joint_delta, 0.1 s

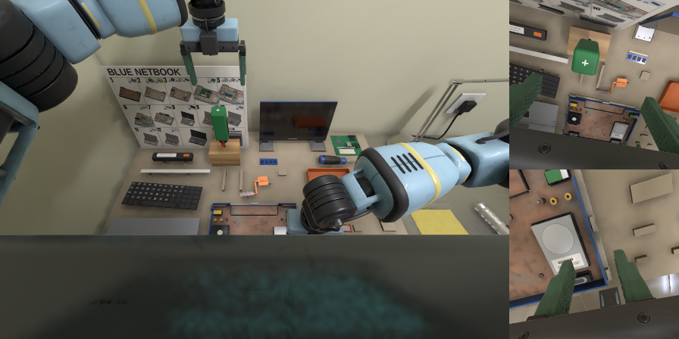R joints 92 35 -112 133 -114 76 -74, 264 -127 894, 0 0 -100, -6 -100 0, 44. L joints 112 11 -89 56 -83 98 -134, 579 90 1143, 0 0 -100, 0 -100 0, 110. Torso joints 502. Base. Head 0 54. Camera 107 0 1417, 58 0 -81, 0 -100 0

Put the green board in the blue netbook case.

R521547505476530486434500 L500501500501500500500500 B500500500 E500500
